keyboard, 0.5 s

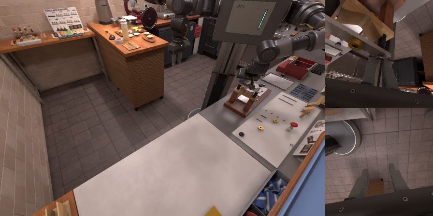R 90 398 799, 0 100 0, -72 0 -69, 42. L 518 488 745, 21 76 61, -94 -1 33, 14. Base. Camera 1580, 0 71 70, 100 0 0

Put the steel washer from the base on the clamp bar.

L> f5 x14
